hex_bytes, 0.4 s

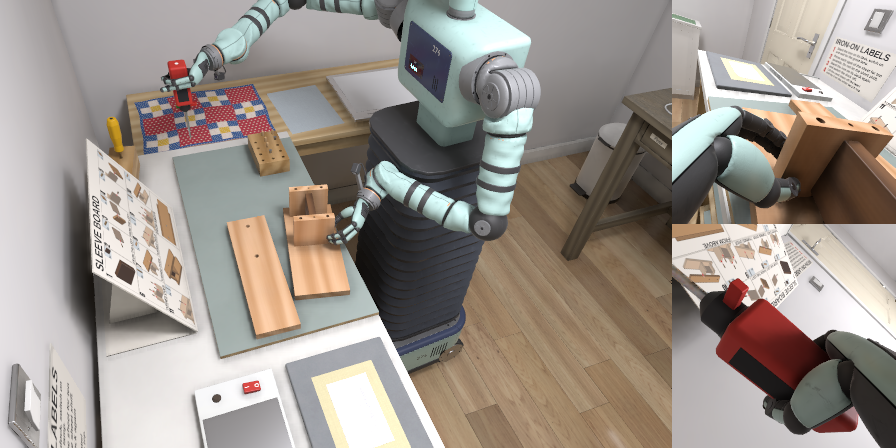R -388 679 1167, -97 12 -21, 20 -2 -98, 16, tips 13 28 101, 20 68 109, 5 43 101. L 29 940 925, -88 43 -20, -23 -3 97, 25, tips 6 -27 103, 18 -63 106, 5 -65 106. Base. Camera 1867, 3 70 71, 100 -5 0

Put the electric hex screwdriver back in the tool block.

7FF8067FF800800800FE68008008008008008007F982781B87D7FE6146FF7E887587483484C81380282A8007F68357FB800800800
